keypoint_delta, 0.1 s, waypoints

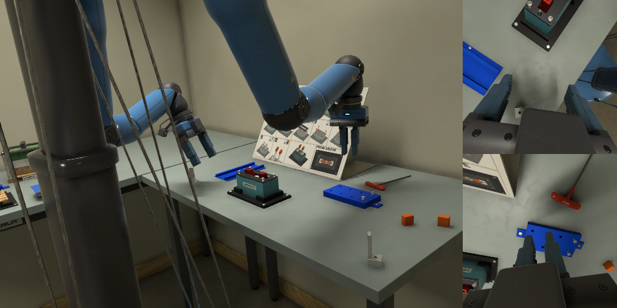R 300 321 1065, -1 100 0, 87 1 -49, 17. L -120 329 1174, 38 90 -22, -49 0 -87, 80. Base. Camera 1238, -3 27 96, 99 10 0

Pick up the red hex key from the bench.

R529500501505500503499500493 L500500500 B500500500
